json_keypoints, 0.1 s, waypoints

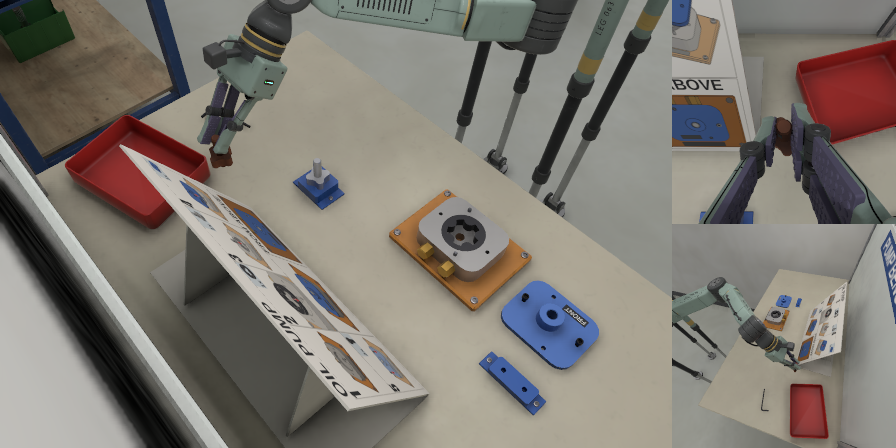R 958 2 143, 63 1 -78, 3 -100 1, 13. Base. Camera 1191 578 766, -36 -45 -82, -78 63 -1
{"arm": {"points": [883.0, 0.9, 236.1, 957.7, 19.1, 142.4, 958.6, -14.1, 142.6]}, "base": [0.0, 0.0, 0.000]}

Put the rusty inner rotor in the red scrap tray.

{"arm": {"points": [908.0, -26.5, 228.0, 983.3, -13.0, 135.1, 984.3, -33.1, 135.1]}, "base": [0.4, 0.3, 0.000]}
